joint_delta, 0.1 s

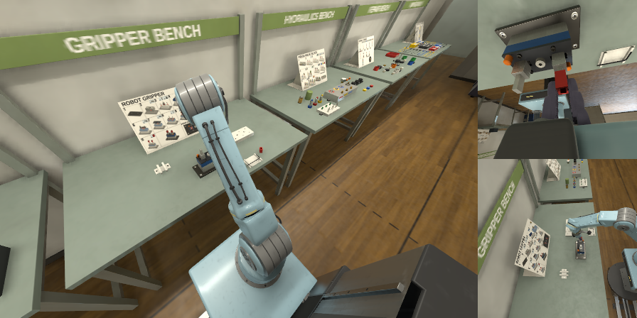R joints 1 39 -19 88 -18 86 -46, 551 -129 150, -31 0 -95, -1 -100 0, 15. Torso joints 459. Base. Camera 2 135 667, 54 -42 -73, -62 -78 0

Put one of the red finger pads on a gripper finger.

R501504501504505491504485
